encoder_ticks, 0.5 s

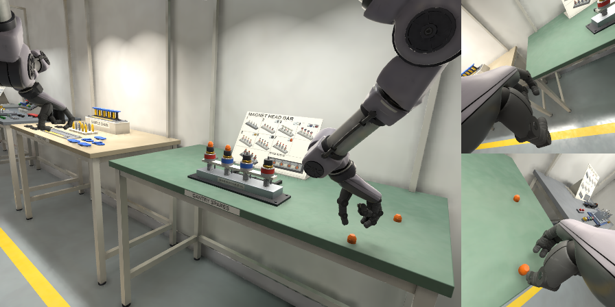R joints -54 25 99 -15 -67 138, 4 -513 922, 0 0 -100, -37 -93 0, 36, tips 15 21 124, 23 73 125, 5 72 125, -11 40 66, -27 37 59. L joints 32 6 67 32 -73 -47, 627 249 1066, 0 0 -100, -74 68 0, 26, tips 16 -18 109, 23 -75 110, 5 -43 74, -11 -40 66, -27 -38 59. Torso joints 717. Base. Camera -463 45 1235, 90 -38 -23, -38 -93 5
1428,2334,3175,1880,1280,3620,36,15,21,124,23,73,125,5,72,125,-11,40,66,-27,37,59,2415,2117,2813,2410,1215,1516,26,16,-18,109,23,-75,110,5,-43,74,-11,-40,66,-27,-38,59,717,0,0,2048

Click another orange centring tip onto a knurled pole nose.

1463,2307,3121,1860,1305,3607,36,15,21,124,23,73,125,5,72,125,-11,40,66,-27,37,59,2415,2118,2813,2409,1215,1516,26,16,-18,109,24,-75,110,5,-43,73,-12,-40,65,-27,-38,59,717,0,0,2048
